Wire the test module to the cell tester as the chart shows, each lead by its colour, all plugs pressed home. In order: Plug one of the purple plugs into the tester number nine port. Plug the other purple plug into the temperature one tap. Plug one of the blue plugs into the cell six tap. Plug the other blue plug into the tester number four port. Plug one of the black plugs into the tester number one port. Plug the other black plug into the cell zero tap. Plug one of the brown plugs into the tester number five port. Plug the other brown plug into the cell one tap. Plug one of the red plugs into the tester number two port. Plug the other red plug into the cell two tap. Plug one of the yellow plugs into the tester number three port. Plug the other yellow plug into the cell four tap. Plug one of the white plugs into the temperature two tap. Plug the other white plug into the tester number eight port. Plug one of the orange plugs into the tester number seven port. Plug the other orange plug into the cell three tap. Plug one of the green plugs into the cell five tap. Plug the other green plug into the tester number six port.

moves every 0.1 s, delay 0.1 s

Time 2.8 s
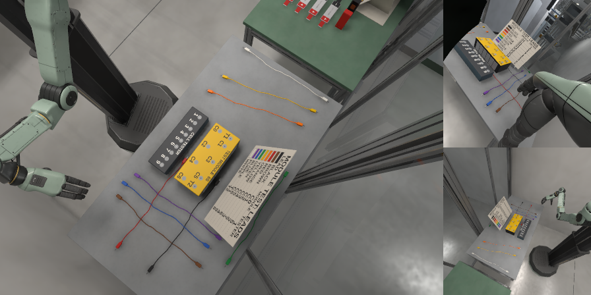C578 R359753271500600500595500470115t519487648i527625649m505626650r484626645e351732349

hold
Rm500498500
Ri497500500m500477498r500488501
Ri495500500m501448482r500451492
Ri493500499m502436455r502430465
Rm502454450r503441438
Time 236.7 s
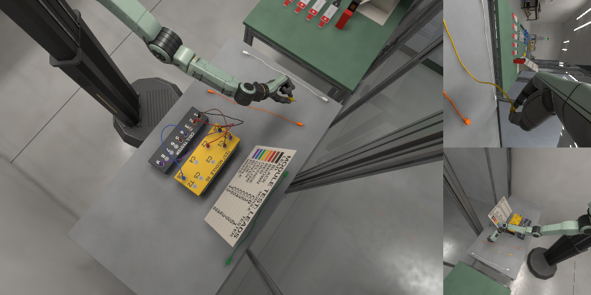C578 R574771368574561472538496592002t520539648i522567650m508554576r486551567e448723395

R495479536501501500500t503522492i503479491
R494479544502502500500t504525491i504476490
R494481549t504528489i505472488
R494484550501502500500t505531487i506469485
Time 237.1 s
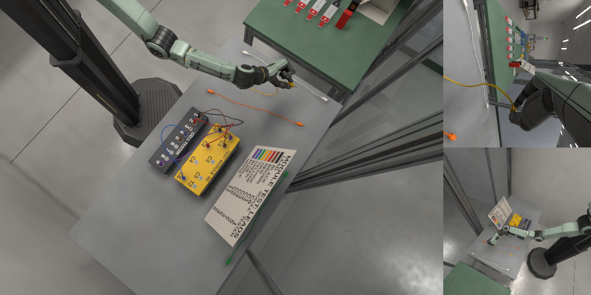C578 R572763382574562472539495592001t520540648i522567650m508554576r486551567e443730403

R494485550502502500500t506534485i503465481
R494485550502502500500t507530487i504469484m500500499
R494485550503502500500t508532486i507467483
R493486550503503500500t507525490i505474488r500501500
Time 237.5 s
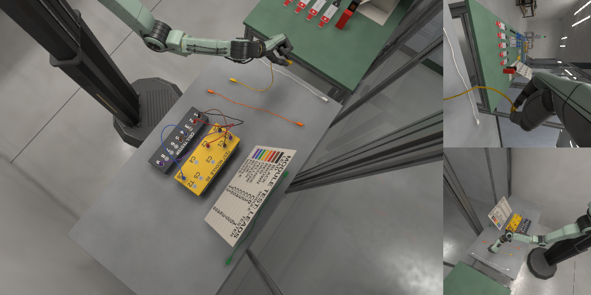C578 R569756404572563471542493590000t519541648i522567650m508554576r486551567e437736414

R494486550503503500500t506518494i503481492m500501499r500501499
R494486550503503500500t505515495i503484494
R494484550504503500500
R493485550504503500500t502515496
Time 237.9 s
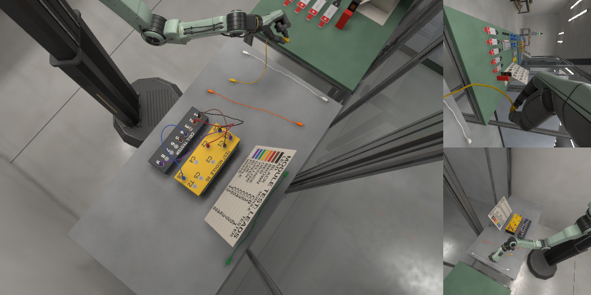C578 R566750427571564470547489588002t521540648i522567651m508555575r486552566e433740424

R494485550504503500500
R494485550505504500500
R490485549505504501500
R484485547505504501500
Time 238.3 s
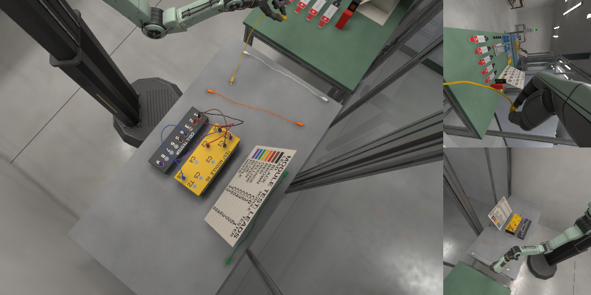C578 R563743449569566470552483584002t521540648i522567650m508555575r486552566e432741433

R473489532506504501500t503520493i503480492m500499501r500500501
R462495510506504501500t502518494i502482493
R459500486506505501500t503521492i504479491
R463505468507505501500t503525491i505475489
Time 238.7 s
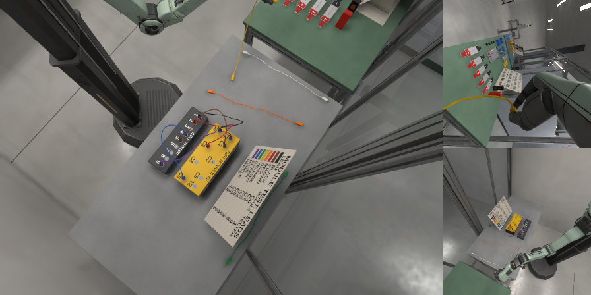C578 R549739462565570472558477578001t521540648i522567650m508554575r486552567e421745436

R468509459507505501500t504528489i505472487
R471511456507505502500t504531487i504468484
R472511455507505502500t505534485i507466483
R471511455508506502500
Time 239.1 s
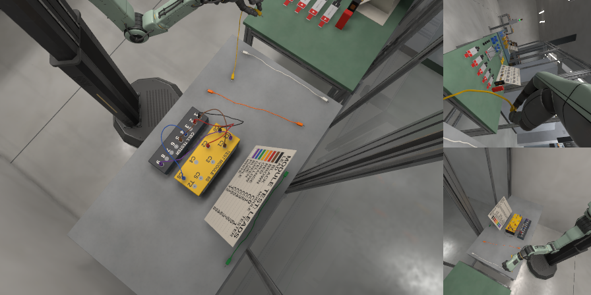C578 R534742445562574475565469570000t520541648i522567650m508554576r486552567e405750430

R471511455508506503500
R471511455508506503500
R472511455509506503500
R472510455510506503500
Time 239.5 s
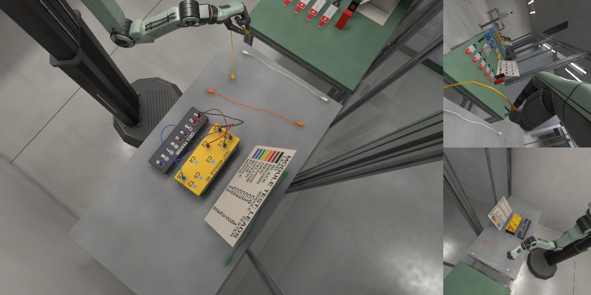C578 R523746428558579480570464561000t520541648i522567650m508554576r486552567e396751428

R471510454510506504500
R471511454510506504500
R471511454511506504500
R472510454511506505500
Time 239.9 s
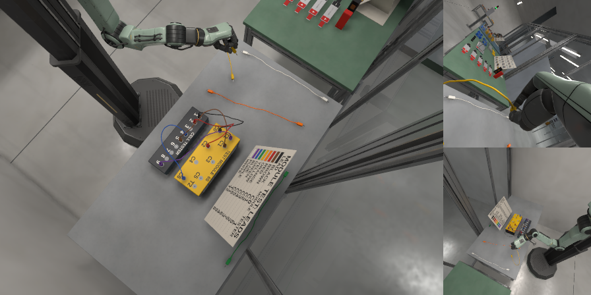C578 R510751409553584488577458548000t520541648i522567650m508554576r486552567e388752428

R472510454512507506500
R472511454512507506500
R471511454512506506500
R471510454513506506500
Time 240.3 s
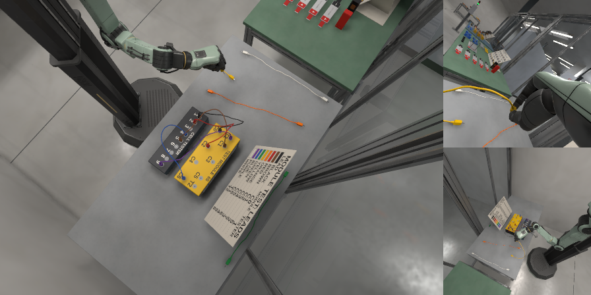C578 R496756387545589502585457531000t520541648i522567650m508554576r486552567e389752425

R471510453514506507500
R471511453515506508500
R472511454515507509500
R472512454515507509500
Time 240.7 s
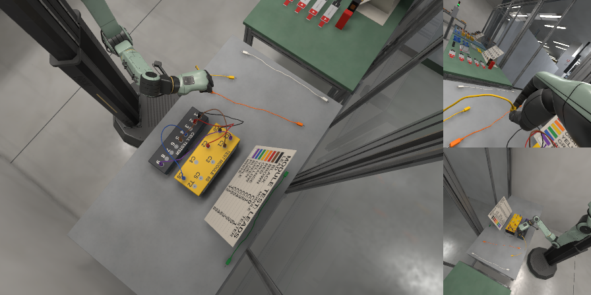C578 R484761370538591516590460516000t520541648i522567650m508554576r486552567e392751418

R473514456514506509500
R474516458514505510500
R477520461515506510500
R479524465514506510500
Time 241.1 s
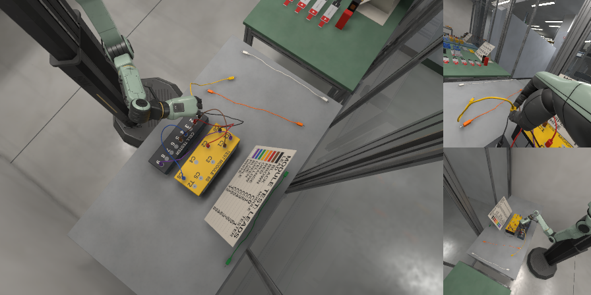C578 R472767352527590535596471499000t520541648i522567650m508554576r486552567e395748404

R483529472513505511500
R488534478513506511500
R493537486512505510500t504533486i507465482
R496538492509504509500
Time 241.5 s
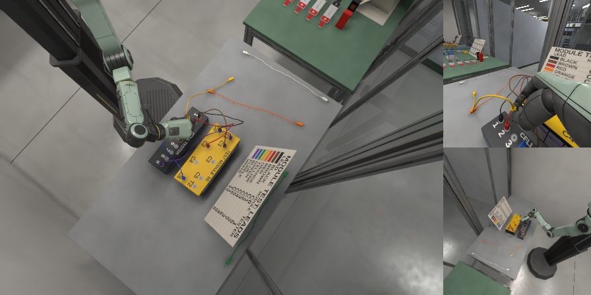C578 R465780340518583553598488486000t520541648i522567650m508554576r486552567e397744391

R499532496505503506500t504534485i508463481
R500522499502502503500
R500511500
hold
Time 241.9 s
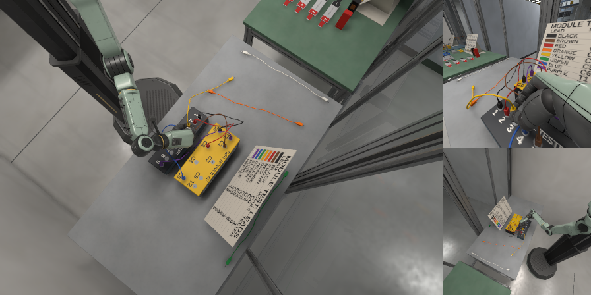C578 R464793338512578561598499481000t519541648i522567650m508554576r486552567e399741386

Rt504528490i506469486
Rt502521493i504476490m500501498r500500499
Rt502516495i503480493m500501499
Ri501480493
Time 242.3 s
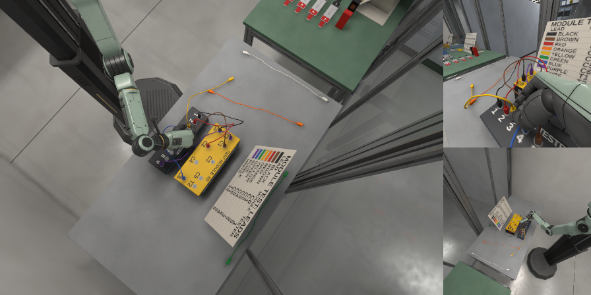C578 R464794338512579560598499480000t518541648i527566651m508554575r486552567e399741386

hold
hold
hold
hold
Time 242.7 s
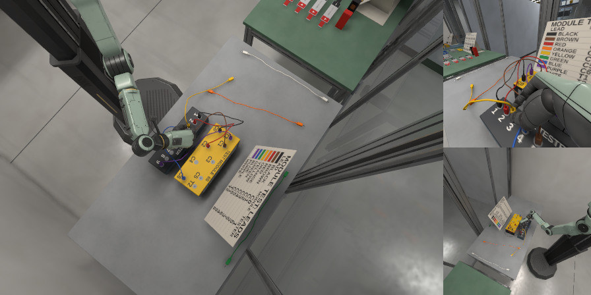C578 R464794338512579560598499480001t517540648i523566651m508555575r486552566e399741386

hold
hold
R499505500
R498508500
R499507500
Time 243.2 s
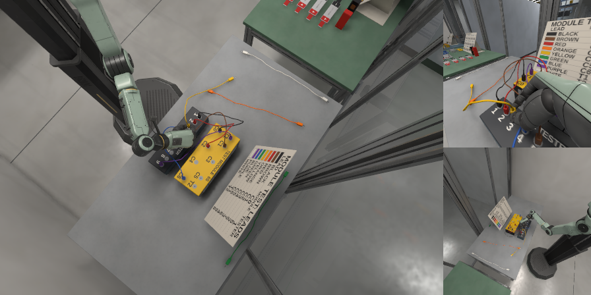C578 R464795338512579560598499480001t517540648i523566651m508555575r486552566e399741386

R500505499
R500506500
R500506500
R501506500t505522493i503477490m500499501r500499501
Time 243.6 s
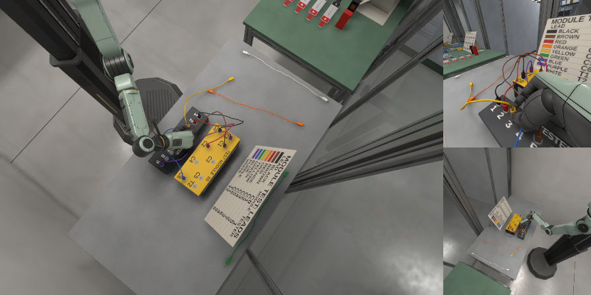C578 R463798338512579560598500481002t517540648i523566651m508555575r486552566e399741385

R501505500t505526491i504473488
Rt505529489i505470486
Rt506533487i507467484
Rt506536486i507464482
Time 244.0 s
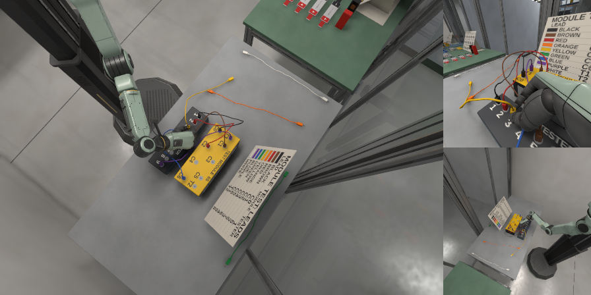C578 R464799338512579560598499481001t517539648i522565651m508554575r486552567e399741385

Rt507538484i507463480
R500502500
R500506501i507462480
R501509501
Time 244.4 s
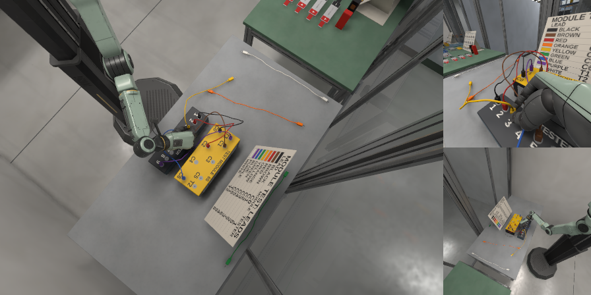C578 R464799337512579560598499481001t516539649i523565651m508554575r486552567e399741385

R501509501
hold
R500506502
hold
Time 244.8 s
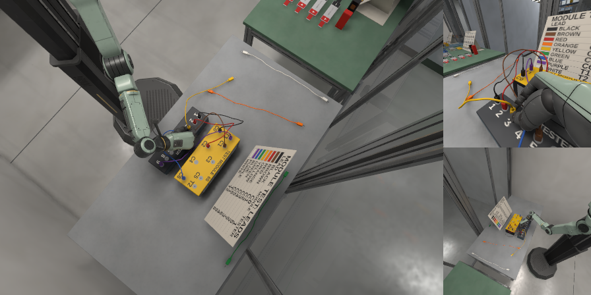C578 R464800337512579560598499480001t517540648i523565651m508554575r486552567e399740384

hold
R501509503
R501512503
R501514503
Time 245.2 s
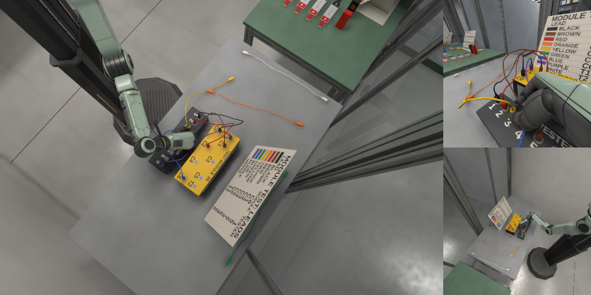C578 R464801337513579560598499480001t518540649i523565651m508554575r486552567e400740384

R501515504
R501513504
hold
R500511504
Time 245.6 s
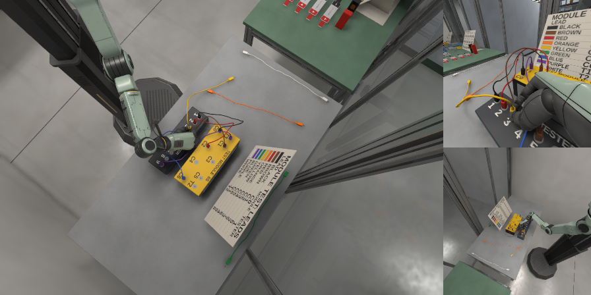C578 R464802337513579560598499480000t519540648i523565651m508554575r486552567e400740384

hold
hold
R500507503
R500504502
R499500501
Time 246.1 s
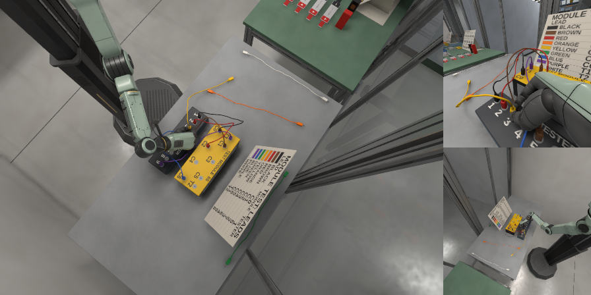C578 R464802337513579560598499480000t519540648i523565651m508554575r486552567e400740384

R499497500
R499497500500500500500
hold
hold
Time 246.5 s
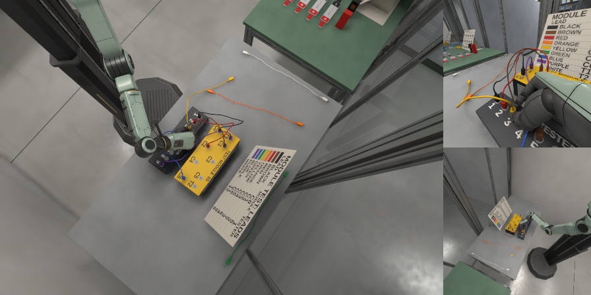C578 R464802338512579560598500480000t517540648i522566651m508554575r486552567e399741385

hold
hold
R500500499t506534486i507464482m500500501r500500501
R500502499t504521493i503481491m500499506r500498505
R499503499t503503499i500503498m500501509r500500508
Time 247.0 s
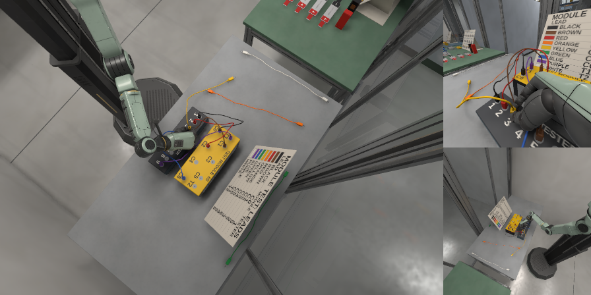C578 R464802337512579560598500480000t517540648i522566651m508554576r486552567e400740384

R499501499t502495500i498515500m500499511r500498510
R499496497t502493500i499512499m500498506r500498510
R499489494t501493501m500499505r500498506
R498484491t500495501i500501500r500499502
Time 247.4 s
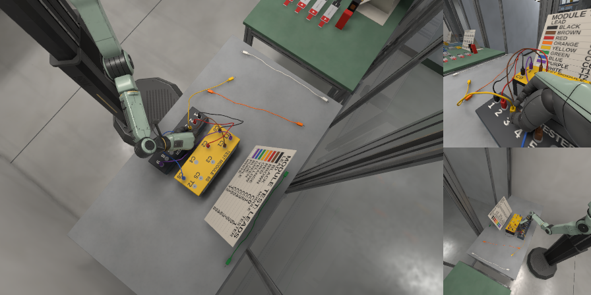C578 R464801337512579560598500480009t520537648i521577650m508552587r487549578e399740384

R498482490
R498485492r500500499
R499489495i500499500
R500494498t500502500
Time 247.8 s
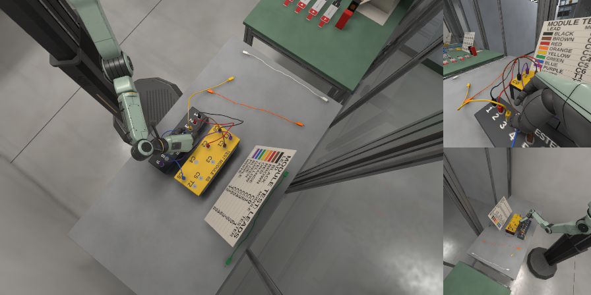C578 R463794333512579560598500480014t520532649i521578650m508552589r487548580e400739381

hold
R500500500
hold
R500499500t499500500i499501500
R501492502499498499500t499498500i499503500
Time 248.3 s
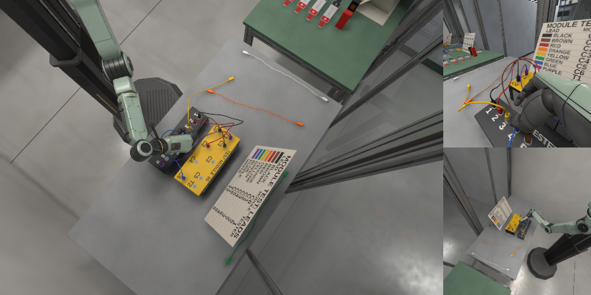C578 R463793332512579560598500480012t520534649i521578650m508552589r487548580e400739381

R502485504497496498500
R504483507495493496500
R506483510493489494500
R508484512491487492500
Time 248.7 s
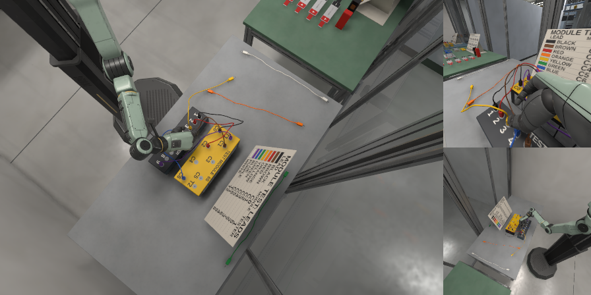C578 R464787334512581557599495487016t519532649i520581650m508553590r487548580e400739382

R510485514491486491500
R512487516491486492500
R513488517491487492500
R513489518491486491500
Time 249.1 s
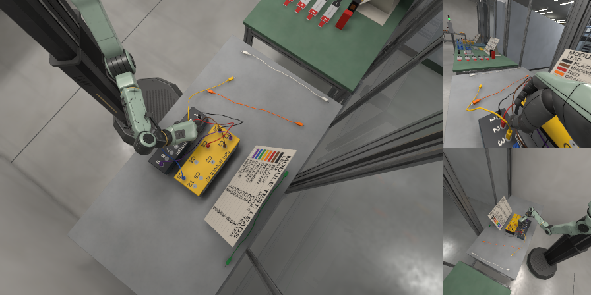C578 R468781339511588547598483509016t519532649i520581650m508553590r487548580e401741385

R514490518491486491500
R515491518491487491500
R516492518491487491500
R517494519491486492500
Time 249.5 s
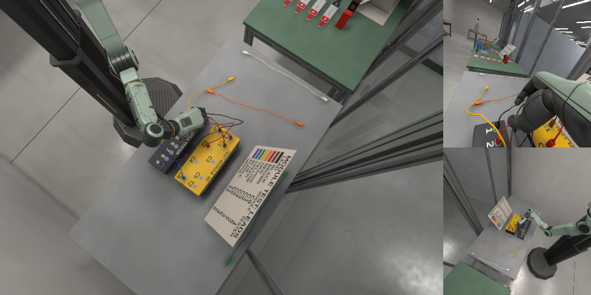C578 R475776348516593535589472535016t519532649i520581650m508553590r487548580e404742390

R517495520491486491500
R518496520491487491500
R518497519491487491500
R519498520491487491500
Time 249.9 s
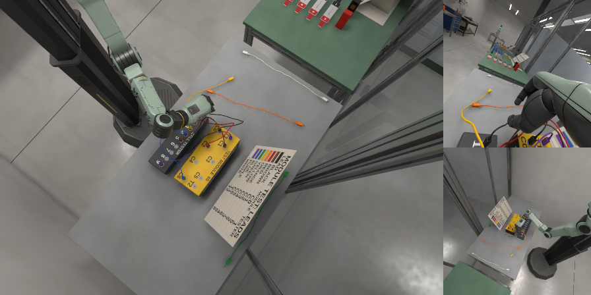C578 R484774356522595524575468557016t519532649i520581650m508553590r487548580e407743393

R519500521491486491500
R520502521491486490500
R520503521492487490500
R520504522492487491500
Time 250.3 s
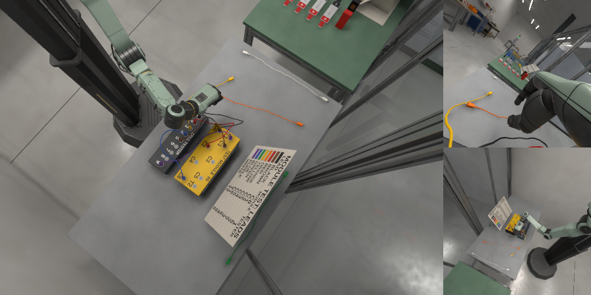C578 R492774364530594517559468574016t519532649i520581650m508553590r487548580e409743396

R520506523492486491500
R520509524492486490500
R519511524492487490500
R517514526492487490500
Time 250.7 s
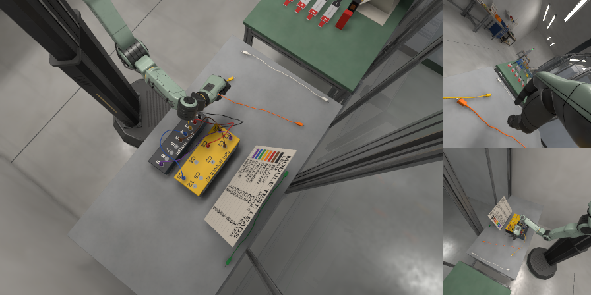C578 R501777374540591513537471588016t519532649i520581650m508553590r487548580e413743399

R516516527492486490500
R514519528493486490500
R511522529493486490500
R508525530493486490500
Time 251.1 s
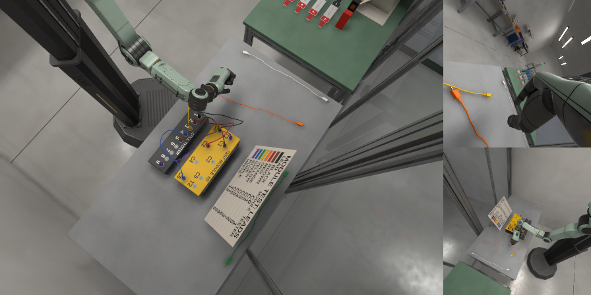C578 R509784386551585512513479597016t519532649i520581650m508553590r487548580e415744404

R505527531494486489500
R501530531494486489500
R498533530494486490500
R496534527495487491500
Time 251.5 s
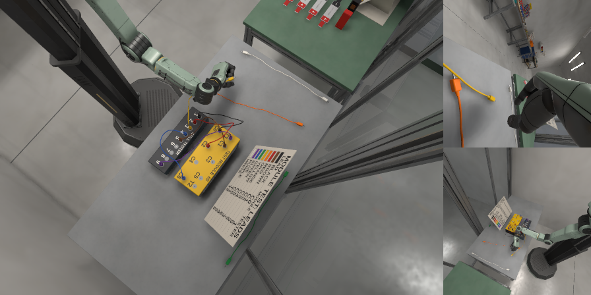C578 R512796400561577516488488599016t519532649i520581650m508553590r487548580e414746409

R495533521496490493500
R496526513498494496500
R498517505
R499508501
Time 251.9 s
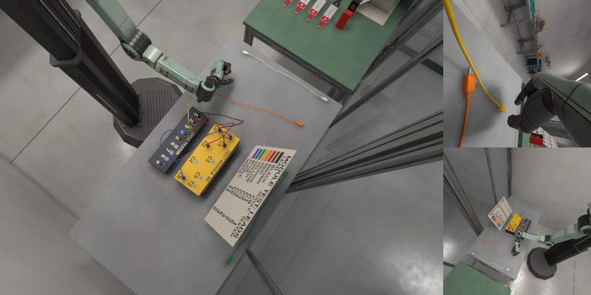C578 R510810410566571522472496596016t519532649i520581650m508553590r487548580e413747412

hold
R500500500
hold
hold
R500507500500499500500
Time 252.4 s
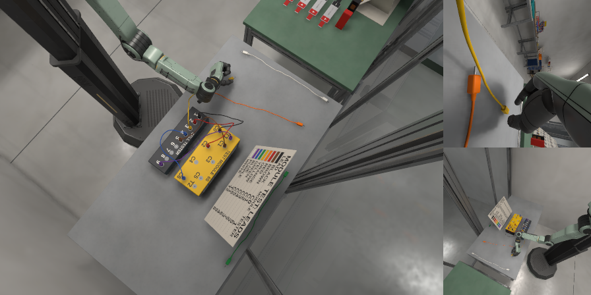C578 R510812410566571522472496596016t519532649i520581650m508553590r487548580e413746412

R500515500500498500500
R500516500
R500513500
R500507499
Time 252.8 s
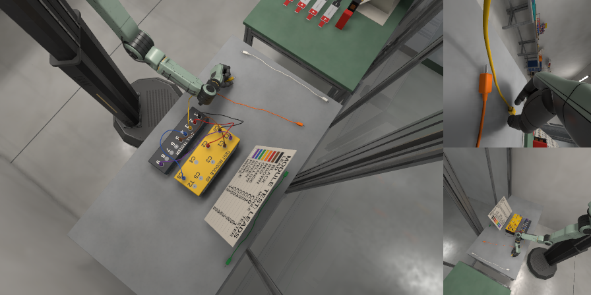C578 R510818410566571523471496595016t519532649i520581650m508553590r487548580e416745410

R499502500
hold
Rt502499500
Rt502504500i500497500
Rt502507500i501494500
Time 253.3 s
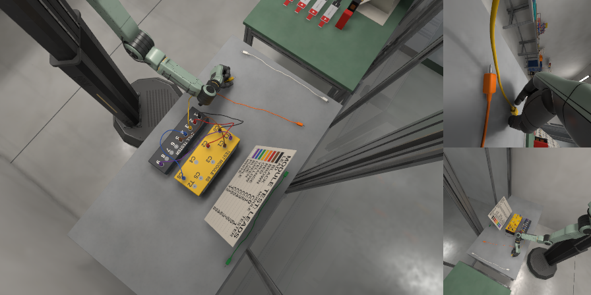C578 R510819410566571523471496596016t518532649i520581650m508553590r487548580e416745410

Ri501493500
Rt502507500i501493500
Rt502506500i501493500
Rt501506500i501493500
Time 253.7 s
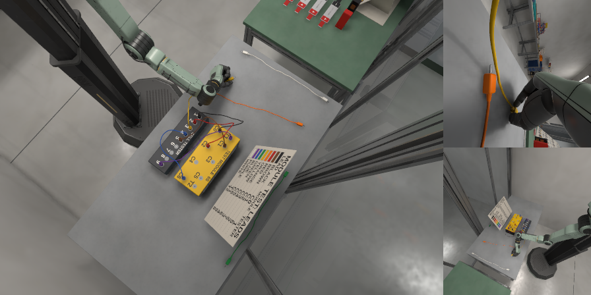C578 R510819410566571523471496596004t519540649i521573651m508553590r487548580e416745410

Rt501506499i501492499
Rt501507498i501491497
Rt503520492i504478491m500500497r500500497
Rt504532486i506467484m500499496r500500496
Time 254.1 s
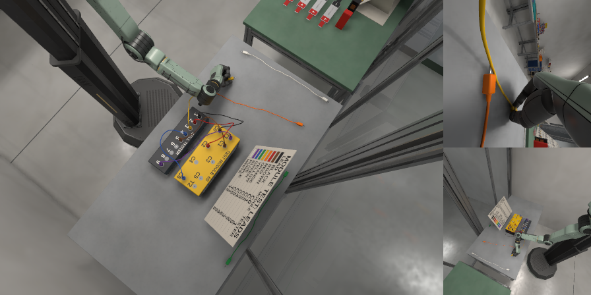C578 R510819410566571523471496596000t519542649i521571651m508553590r487548580e416745410

Rt505535484i508463482
Ri507463482m500500496r500500496
Ri507464482m500500496
Rm500500496r500500497
